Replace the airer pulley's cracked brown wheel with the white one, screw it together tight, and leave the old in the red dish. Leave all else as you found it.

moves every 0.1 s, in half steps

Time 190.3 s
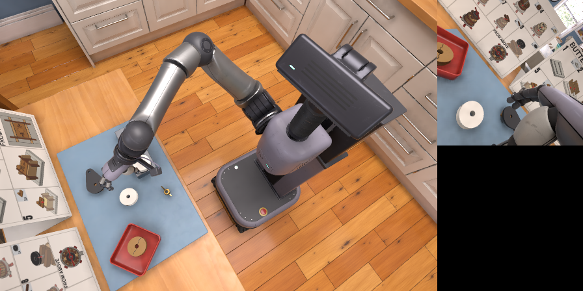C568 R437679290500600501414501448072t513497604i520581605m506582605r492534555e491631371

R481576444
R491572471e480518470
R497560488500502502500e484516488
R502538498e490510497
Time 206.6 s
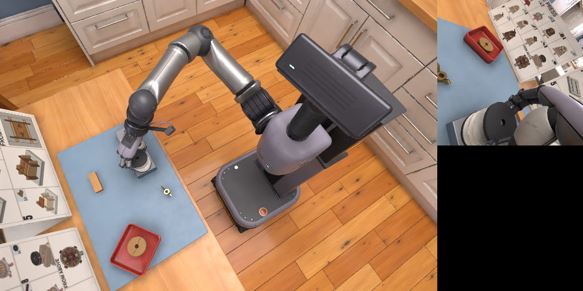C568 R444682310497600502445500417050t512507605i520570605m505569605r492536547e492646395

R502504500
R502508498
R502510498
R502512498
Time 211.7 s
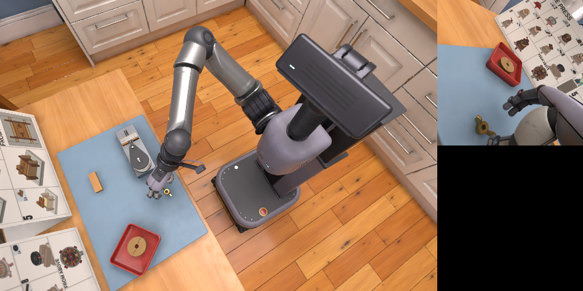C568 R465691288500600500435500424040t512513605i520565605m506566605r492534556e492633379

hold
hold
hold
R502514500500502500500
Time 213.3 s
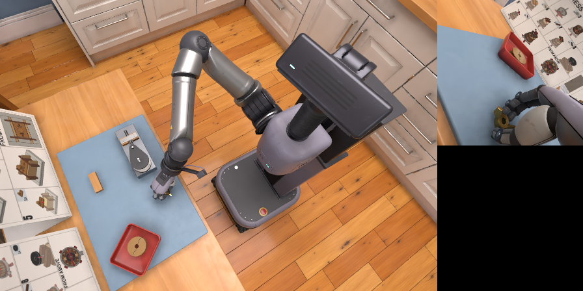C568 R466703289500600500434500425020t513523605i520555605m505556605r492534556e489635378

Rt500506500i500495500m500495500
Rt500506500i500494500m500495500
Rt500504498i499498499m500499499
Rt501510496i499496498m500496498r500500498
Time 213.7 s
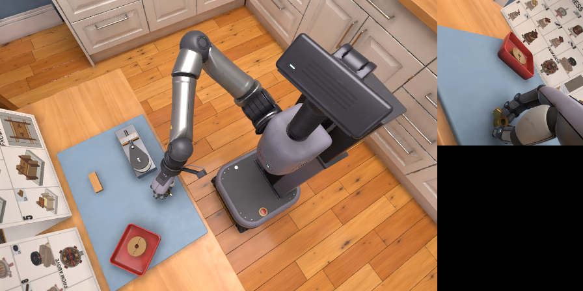C568 R466703288500600500434500425014t513526606i521552606m506552606r492534556e489635378

Rt501516494i498493497m499494497
Rt502517494i499492497m499493497r500500497
hold
R502488498t502515495r500500498
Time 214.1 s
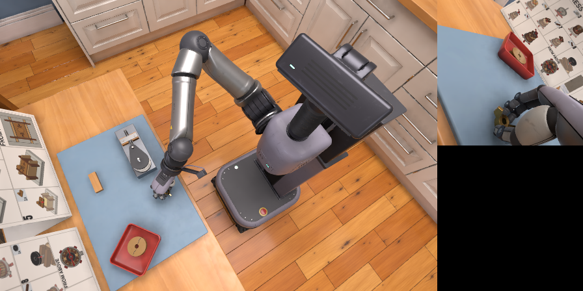C568 R466703289500600500434500425012t513528604i520552605m505552605r492534553e489635378

R504472498m500493497r500500498
R504450498r500500498
R504430500502498500500
R496414504502494500500r500500498
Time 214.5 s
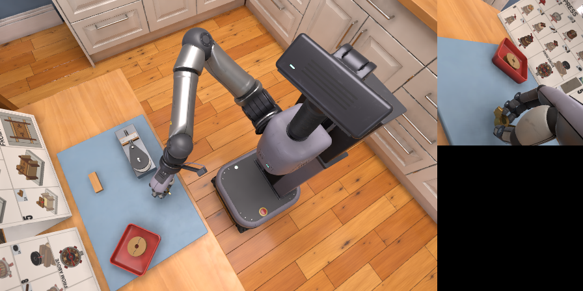C568 R466697288500600500434500425012t513527604i520552605m505552605r492534551e491634379

R487400512500488500500e511502527
R471402527500484500500e505518540
R452414552500482500500r500501498
R436442570500480500500
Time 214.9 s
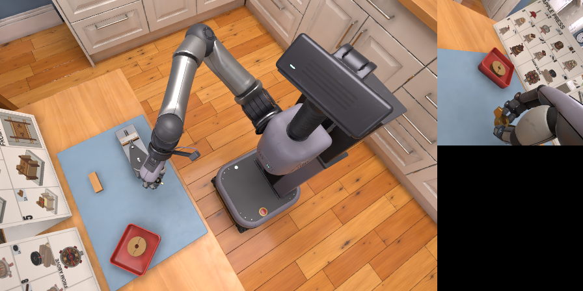C568 R460680294500600500441500419012t513527604i521552605m505552605r492534548e493635385

R430470578500480500500
R432496574500480500500
R439508563502480500500r500501499
R449510550502482500500
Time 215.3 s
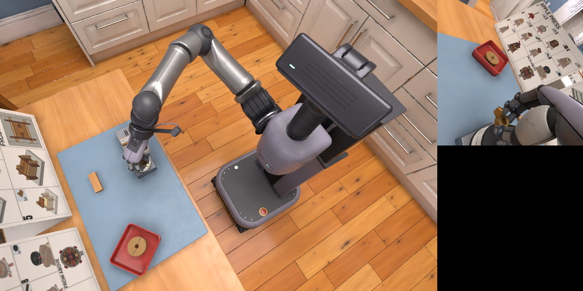C568 R450678305500600500450500413012t513527604i521552605m505552605r492535548e492643393

R460506537502484500500
R474502523500488502500
R487500512
hold
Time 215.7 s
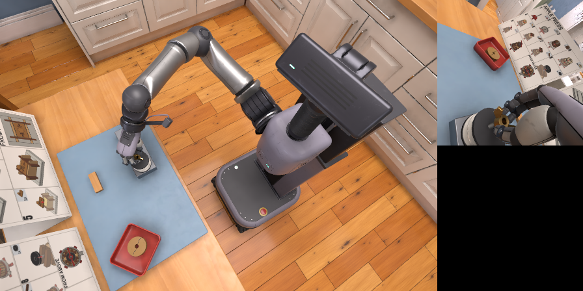C568 R445679310499600500457500410012t513527604i521552605m505552605r492536547e491646395

R500498500500500500500
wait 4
R504500498
R506504497
R506508499
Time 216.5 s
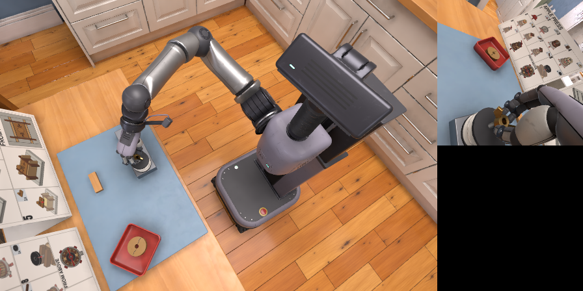C568 R445679310500600500457500410012t513527604i521552605m505552605r492536547e491646395

R504508500
R502506498
hold
R500502496
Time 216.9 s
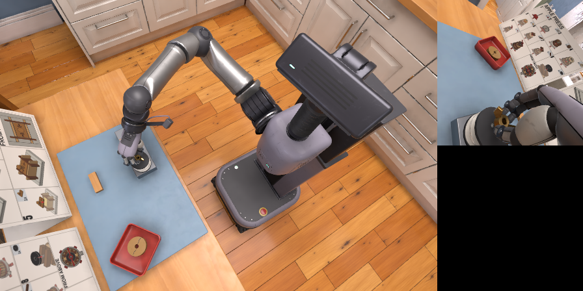C568 R445681310500600500457500410012t513527604i521552605m505552605r492536547e491647395

R500502498
R502504500
R502508500
R502510500
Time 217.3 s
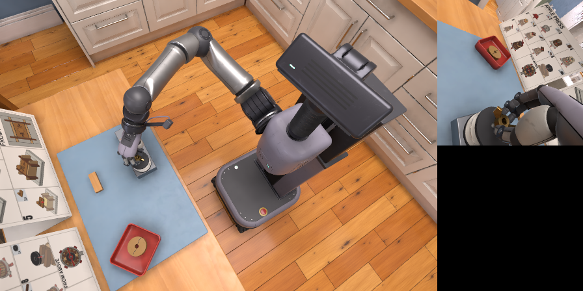C568 R445682310500600500457500410012t513527604i521552605m505552605r492536547e491647395

R502508500
R502506498
hold
hold
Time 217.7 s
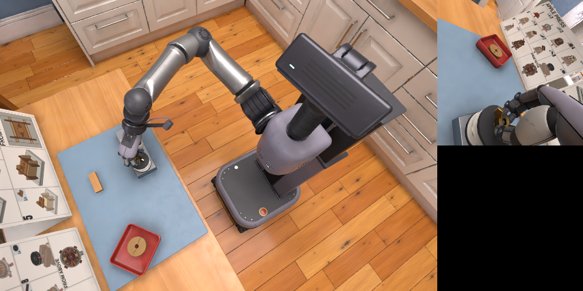C568 R445683310500600500457500410012t513527604i520552605m505552605r492536547e491647395

hold
Rt501514496i498493498m500496498r500501500
Rt501505499i500503501m500490494
Rt500488502i497518503m499486482r500499502
Rt500472501i496530501m499484468r500499504
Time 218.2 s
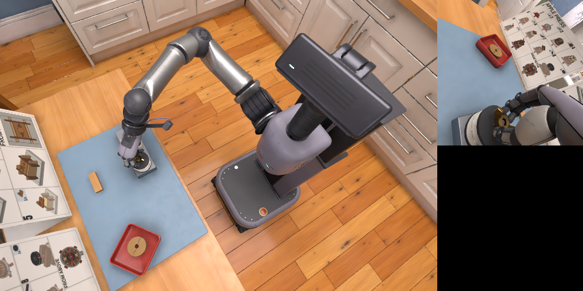C568 R444684309500600500457500410022t513522606i519562608m507550600r492536548e491647395

Rt499468499i494531498m499485462r500497506
Rt500475498i495520496m499488468r500498506
Rt501485497i497510497m501498486r500499505
Rt501493498i498503498m501500495
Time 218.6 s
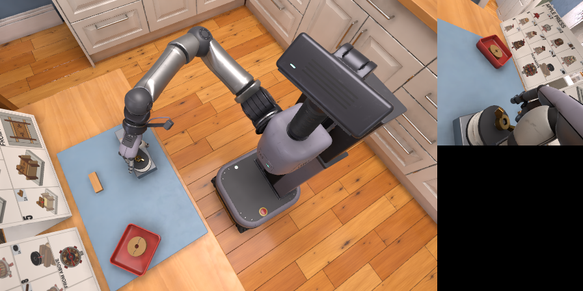C568 R445683310500600500457500410058t513491604i514588604m505537564r492533555e491647395

R500500498i499502499
R502494500t500507501i499492501
R500486500t500509501i500490501
R503482506i500491501
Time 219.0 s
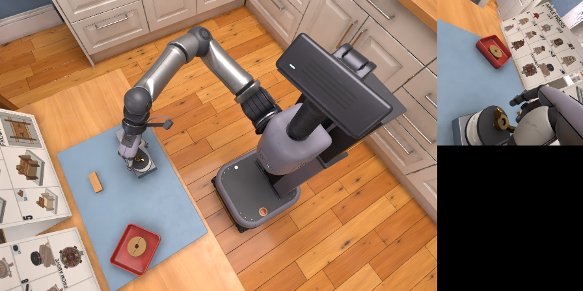C568 R445682310500600500457500410051t513496604i513582605m505537563r492534556e491647395

R508486517t500505500i500495500
R506492532500496500500t500502500i500497500
R490496539500486500500t500507501i500491501m500500499r500500499
R479498547500478500500t500502500i500499500r500501500
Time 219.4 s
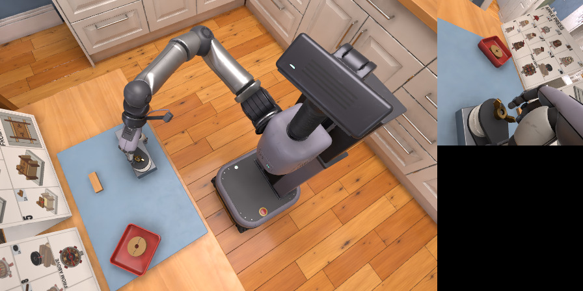C568 R445681315500600500461500408040t513503605i513573606m505537562r492534555e492649398

R482498550500472500500r500500501
R498498553500470500500i500504500r500500501
R519496546502470500500m500500501
R538496530502474500500
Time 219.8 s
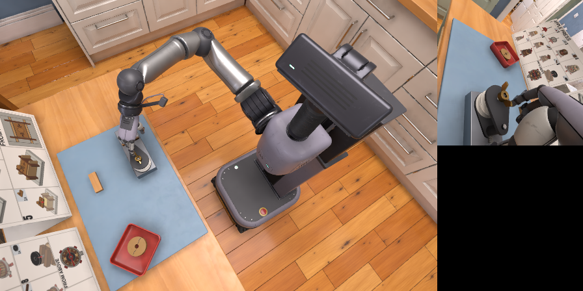C568 R444681323500600500477500403044t513502604i513580605m505537562r492534556e493653402

R551498506i500495500e508522519
R552498482
R544500459i501495500
R522500447i501498501
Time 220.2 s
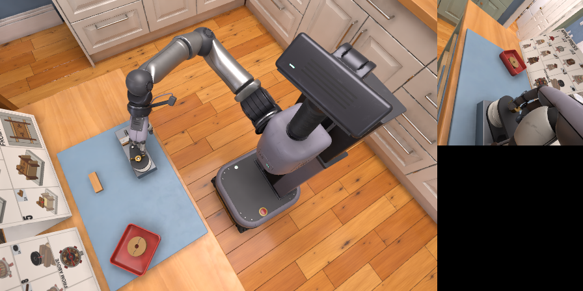C568 R451680322500600500481500402041t513502604i512574605m505537563r492534556e494655403

R497502442
R474502451i501503500
R456504467
R447502490i500506500
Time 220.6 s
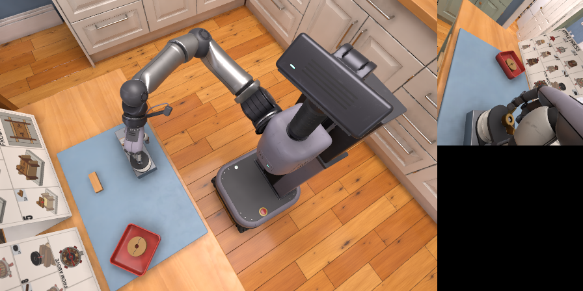C568 R448681313500600501482501402040t513502604i514572606m505537563r492534556e491651397

R445502514i499506500
R458500535i499506499
R477500549
R502500554i498501499
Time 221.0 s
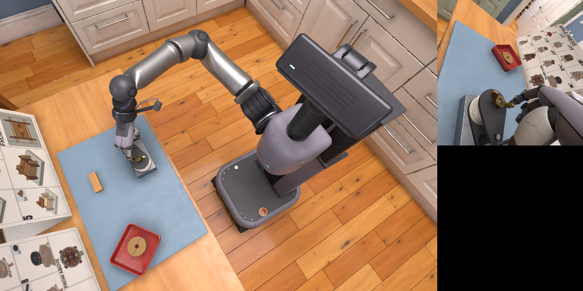C568 R441681318500600500482500402044t513502604i514580605m505537563r492534556e490651397

R526500549
R544500535i498496501
R556500512i499494501
R555498486i501493501
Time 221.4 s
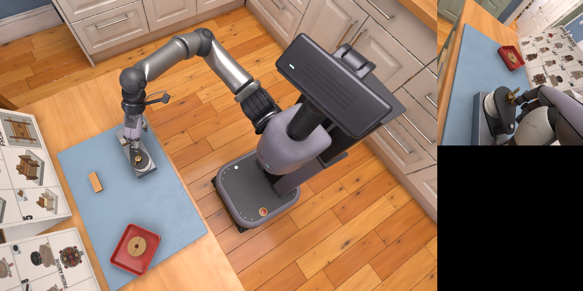C568 R448681324500600500481500402044t513502604i510580605m505537563r492534556e494656403

R544500461i502493501
R524500447i502495501
R499500440500498500500i502498501
R476500448i502501500
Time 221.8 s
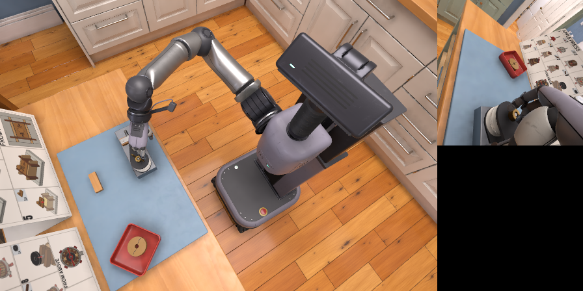C568 R451681316500600501482500402039t513502604i512571606m505537563r492534556e493653401

R456500465i502504500
R449500490i501506500
R447498514i500507500e486506485
R458498535i499507499
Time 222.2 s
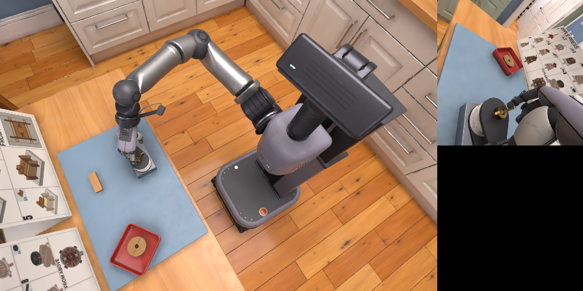C568 R443681315500600500482500402042t513502604i515576606m505537563r492534556e490650396

R476500551
R502502554
R530500549i498498500
R548498533i498496500
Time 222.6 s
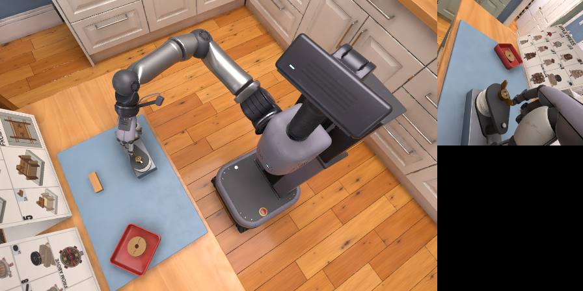C568 R443682323499600500482500402045t513502604i513582604m505537563r492534556e492654400

R556498512i498494501
R553498488i500494501
R538498463i501494501
R523498457
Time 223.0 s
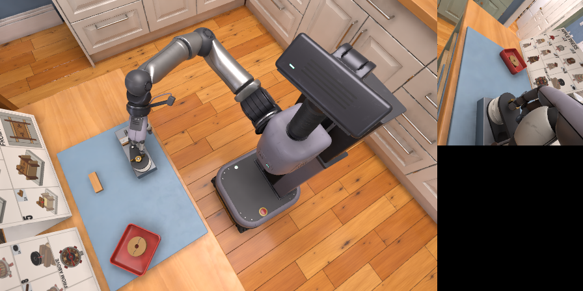C568 R450682323499600500481500402042t513502604i511575605m505537563r492534556e494656404

R510498467i502498500
Ri502501500
Ri502503500
Ri501505500
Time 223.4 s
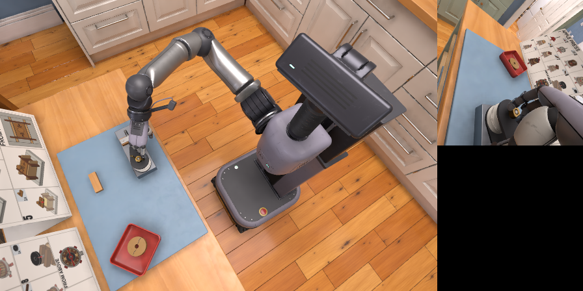C568 R451682319500600500482500402039t513502604i513572605m505537563r492534556e493654402

R502500496i501505500
Ri500506500
R499500494
R492498481i500505499
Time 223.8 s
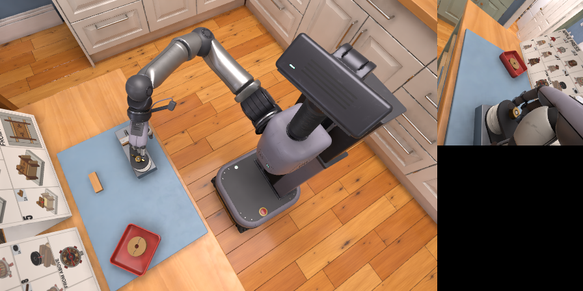C568 R451682318500600500482500402041t513502604i513575606m505537563r492534556e493654402

R482498466i500504499
R468498463i500505499
R455498473i499507499
R450498500
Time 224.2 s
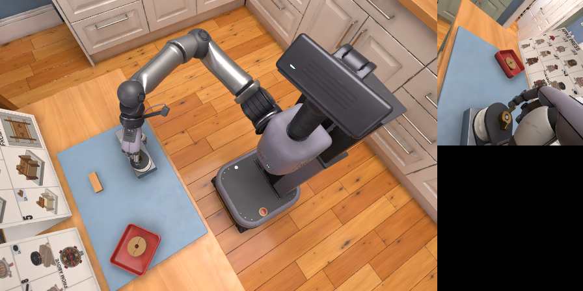C568 R446681313500600500482500402043t513502604i514578605m505537563r492534556e491651397

R454500523
R473502543
R492504553i498499500
R516504553i498497500
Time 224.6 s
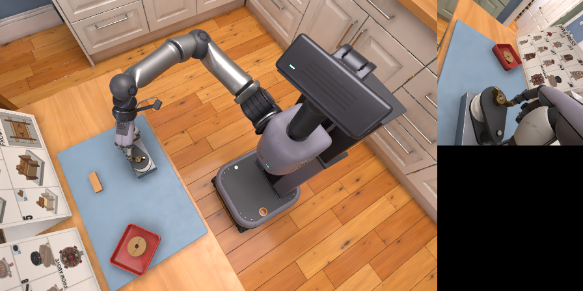C568 R441682320500600500482500402045t513502604i513583604m505537563r492534556e491652397

R535502544i498495501
R551500524i499494501
R557498502i501493501
R549498474i502493501
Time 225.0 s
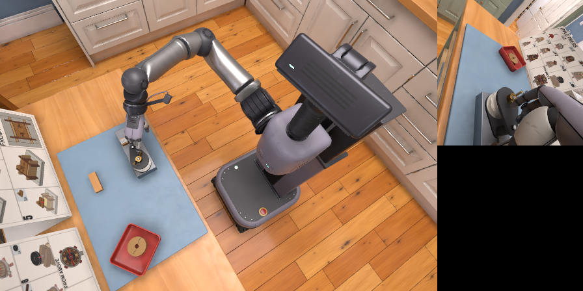C568 R448682324499600500482500402043t513502604i510578605m505537563r492534556e494656404

R535500456i502494501e493492489
R514500444i502497501
R492500445i502500500
R469498455i502502500
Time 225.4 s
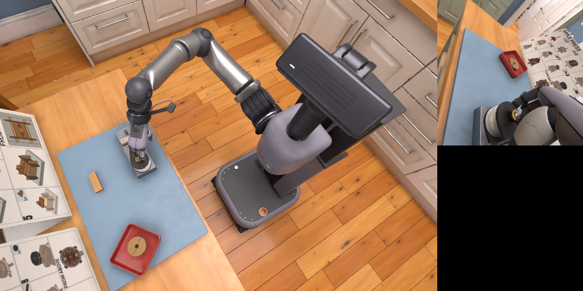C568 R450682316500600500482500402039t513502604i513570606m505537563r492534556e493653401

R452500469i501505500
R445500496i501506500
R448502518i500507499
R464500540i499506499
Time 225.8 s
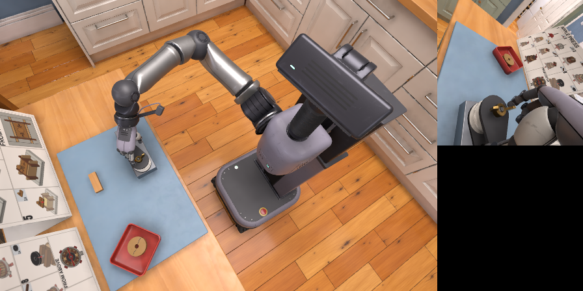C568 R442682315500600500482500402042t513502604i515577605m505537563r492534556e490651396

R486500552
R512498553
R535498544i498498500
R551498524i498496500
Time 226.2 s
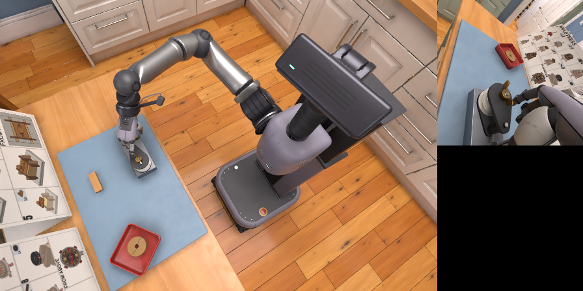C568 R444682323499600500482500402045t513502604i513582604m505537563r492534556e492654401

R559498501i498495501
R554498478i500494501
R544500459i501494501
R520500445i502495501
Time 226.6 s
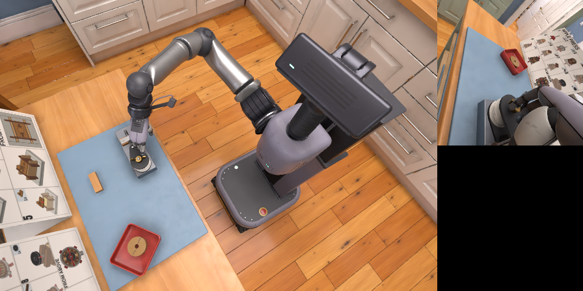C568 R451682320499600500481500402041t513502604i511574605m505537563r492534556e494656404

R493502442i502499500
R466504454i502501500e473480459
R450504471i502503500
R445504498i501505500
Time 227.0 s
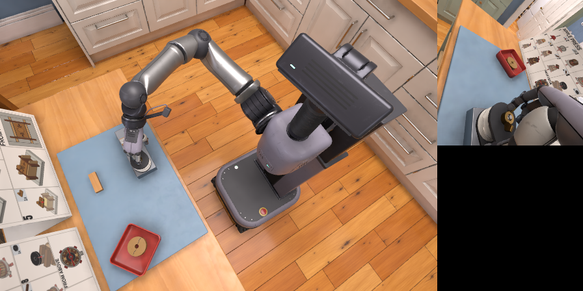C568 R447683314500600500482500402039t513502604i514571606m505537563r492534556e491652397

R451502514i500506500
R477498497i499506500
R504498467i499504500
R518496460i498501499
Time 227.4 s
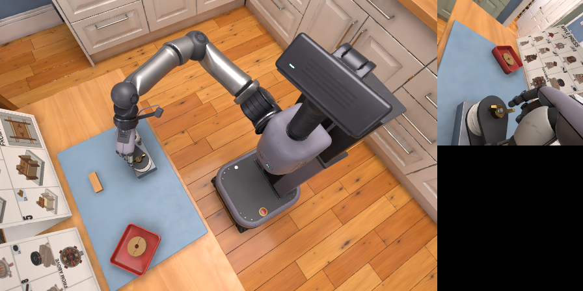C568 R443683312500600500482500402043t513502604i514579606m505537563r492534556e489651395

Ri499499500
R507498489i499498500
R504498498
hold
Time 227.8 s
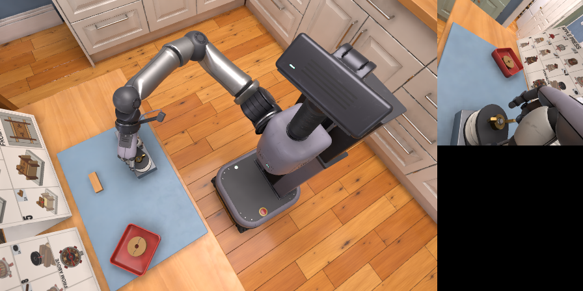C568 R444683310500600500482500402042t513502604i512577606m505537563r492534556e488650393

hold
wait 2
R502506500t499508500i500493500
R502512500t499505500i500496500
Ri500496500
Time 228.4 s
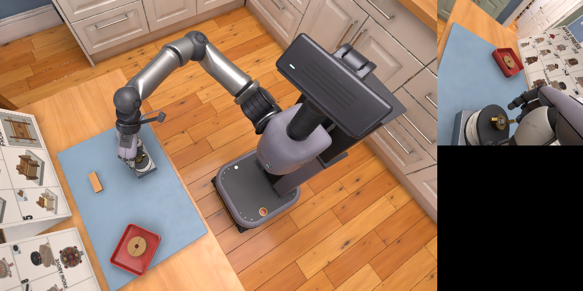C568 R444683310500600500482500402037t513505605i512573606m505537563r492534556e488650393

Rt500503500i500496500
Rt500503500
Rt500503500i500496500
Rt500504500i500496500
Rt500504500i500495500
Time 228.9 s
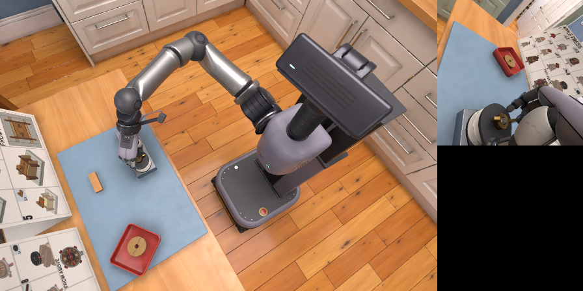C568 R444685310500600500482500402029t512510604i512567606m505537563r492534556e488650394

Rt500504500i500495500
Rt500504500i500494500
Rt500504500i500494500
Rt500504500i500494500
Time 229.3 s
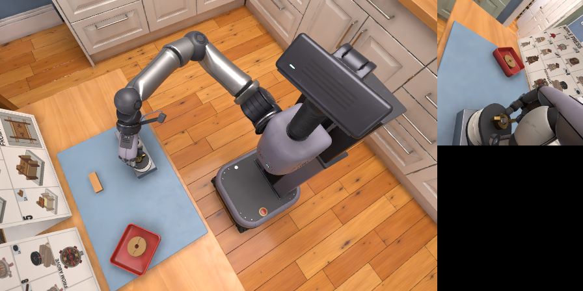C568 R444685310500600500482500402021t512515604i513561606m505537563r492534556e488650394

Rt500504500i500493500
Rt500504500i500493500
Rt500504500i500493500
Rt500505500i500498499
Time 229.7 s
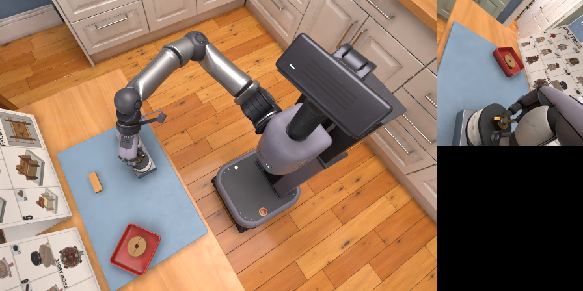C568 R444685310500600500482500402014t513519605i512554606m505537563r492534556e488650393

Rt500505500i500499499
R502500500t500505500
Rt500505500
Rt500505500
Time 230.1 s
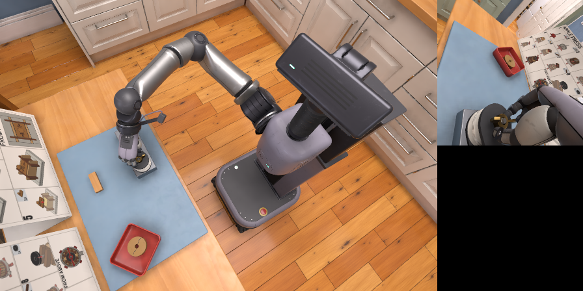C568 R444685310500600500482500402009t513524605i512555606m505537563r492534556e488650393

Rt500501500
Rt500505498i501493498m500500499r500500499
Rt501510496i502487496m500500497r500500497
R502498500500504500500t502515495i503484495
R502498500500524500500m500500497
R504498500500550500500m500500497r500500498
R506498499500568500500t501515495i502484494r500500498
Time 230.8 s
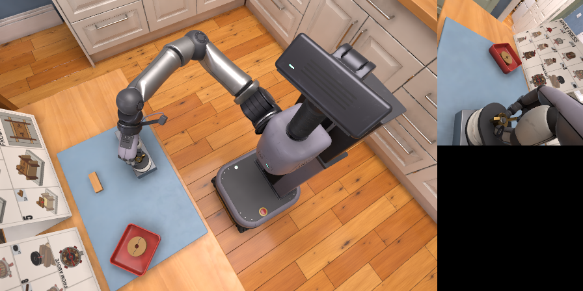C568 R444685310500600500471500404005t512527604i514553605m506537559r492534553e489649394

R506498499500576500500t502515495m500500497r500500498e519478508
R504498498500572500500t504515495r500500498
R504498498500566500500t506515495m500500497r500500498
R504498500500562500500
